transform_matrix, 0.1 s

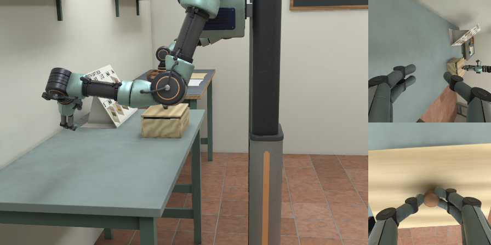R 331 -513 131, 0 -1 -100, -2 -100 1, 18, tips 0 -17 144, 12 17 146, -12 20 146. L 522 140 223, 15 -79 -60, -21 -61 76, 50, tips 0 34 146, 12 -33 147, -12 -33 147. Base. Camera -38 1576 563, 13 -96 -24, -99 -13 -2
right matrix: 1.000 -0.015 0.003 0.331 -0.015 -1.000 -0.015 -0.513 0.003 0.015 -1.000 0.131; gripper: 0.018; thumb: 0.000 -0.017 0.144; index: 0.012 0.017 0.146; middle: -0.012 0.020 0.146
left matrix: 0.966 -0.212 0.146 0.522 -0.016 -0.614 -0.789 0.140 0.257 0.760 -0.596 0.223; gripper: 0.050; thumb: 0.000 0.034 0.146; index: 0.012 -0.033 0.147; middle: -0.012 -0.033 0.147
base: 0.000 0.000 0.000

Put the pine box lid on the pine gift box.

right matrix: 1.000 -0.015 0.003 0.331 -0.015 -1.000 -0.015 -0.512 0.003 0.015 -1.000 0.130; gripper: 0.004; thumb: 0.000 0.003 0.135; index: 0.012 0.001 0.139; middle: -0.012 0.001 0.139
left matrix: 0.966 -0.213 0.146 0.521 -0.015 -0.613 -0.790 0.140 0.258 0.761 -0.595 0.223; thumb: 0.000 0.035 0.146; index: 0.012 -0.032 0.147
